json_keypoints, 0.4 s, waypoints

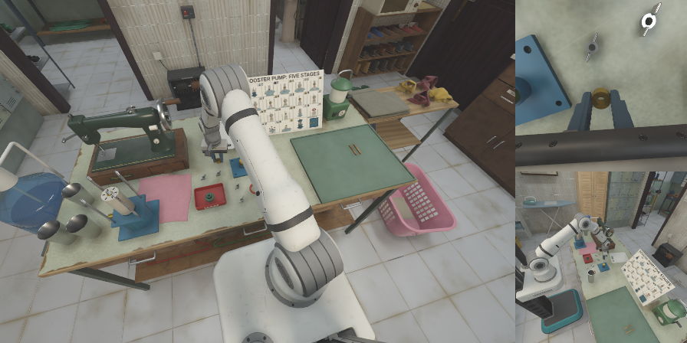R 645 128 36, 0 0 -100, 30 95 0, 24. Base. Camera -7 128 801, 56 -17 -81, -30 -96 0
{"arm": {"points": [645.5, 127.5, 155.8, 638.7, 106.6, 35.8, 651.8, 148.4, 35.7]}, "base": [0.0, 0.0, 0.000]}

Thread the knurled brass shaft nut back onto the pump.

{"arm": {"points": [645.7, 126.7, 167.5, 642.1, 116.9, 47.5, 648.2, 136.3, 47.4]}, "base": [0.1, 0.0, 0.000]}
